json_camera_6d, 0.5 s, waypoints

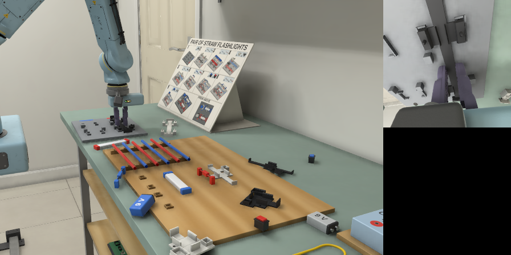R -227 -16 1208, 0 96 27, 92 -11 39, 13. Base. Camera 333, 0 -96 -27
{"arm": {"position": [-0.227, -0.016, 1.208], "rotation": [-0.403, -0.248, 0.881, 0.915, -0.106, 0.388], "gripper": 0.013}, "base": [0.000, 0.000, 0.000]}

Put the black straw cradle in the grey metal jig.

{"arm": {"position": [-0.227, -0.015, 1.208], "rotation": [-0.401, -0.249, 0.881, 0.916, -0.106, 0.387], "gripper": 0.028}, "base": [0.000, 0.000, 0.000]}
